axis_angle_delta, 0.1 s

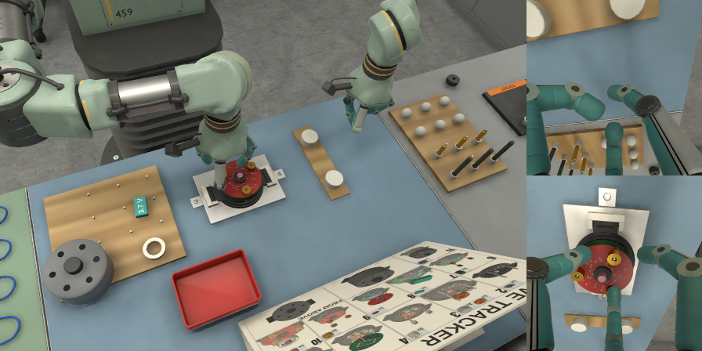R 473 41 79, 1 0 -100, -90 44 -1, 58, tips 0 -37 146, 31 19 146, -33 19 147. L 459 358 80, 0 0 -100, -94 -34 -1, 9, tips 0 0 147, 16 -10 108, -16 -10 109. Base. Camera 845 -92 721, -44 27 -86, 40 91 8

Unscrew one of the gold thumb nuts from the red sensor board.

right position: 0.0 0.0 -0.1; gripper: 4.1; thumb: 0.0 1.1 0.0; index: -0.9 -0.6 0.0; middle: 1.1 -0.6 0.0
left position: 0.0 0.0 0.0; gripper: 1.0; thumb: 0.0 0.0 0.0; index: 0.0 0.0 0.0; middle: 0.0 0.0 0.1
base: 0.0 0.0 0.0
